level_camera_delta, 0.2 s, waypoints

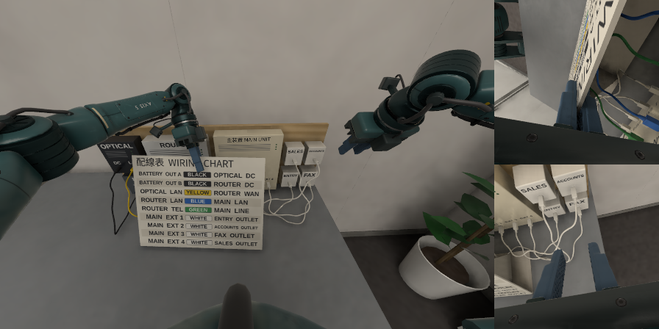R 268 223 365, -3 85 52, 100 0 5, 30. L -141 303 393, 28 85 -45, 3 46 89, 3. Base. Camera 1327, 0 60 80, 100 0 0

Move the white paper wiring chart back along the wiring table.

R500500500 L500499502500500499497 B500500500
